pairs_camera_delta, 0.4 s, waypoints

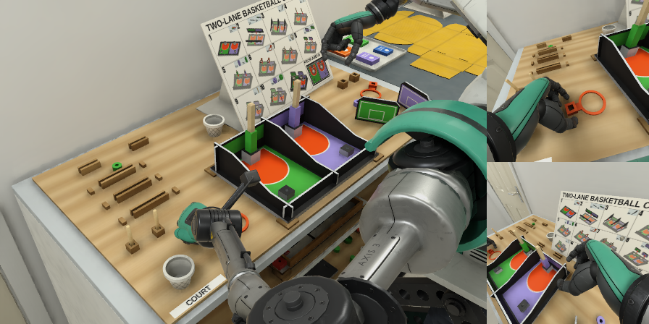R 237 -265 1158, -28 96 3, -90 -27 34, 28, tips 15 17 124, 15 76 125, 6 44 74, -10 40 66, -22 40 59. L -57 144 919, 27 51 82, 76 40 -51, 27, tips 14 -18 125, 15 -77 125, 7 -44 74, -10 -40 66, -21 -39 60. Base. Camera 707, 0 -78 -62

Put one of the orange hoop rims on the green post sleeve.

R: position x=+0 y=+0 z=+0 grip=-1 thumb thumb_x=+0 thumb_y=+0 thumb_z=+0 middle middle_x=-1 middle_y=+0 middle_z=+0 ring ring_x=+0 ring_y=+0 ring_z=+0 little little_x=+0 little_y=+0 little_z=-1 | L: position x=+1 y=+3 z=+2 rotation rx=+0.2 ry=-0.3 rz=+0.0 grip=-19 thumb thumb_x=+1 thumb_y=-5 thumb_z=+0 index index_x=+0 index_y=+7 index_z=+1 middle middle_x=+0 middle_y=+0 middle_z=+0 ring ring_x=+0 ring_y=+0 ring_z=+0 little little_x=+0 little_y=+0 little_z=+0 | base forward=+0 left=+0 turn_left=+0.0
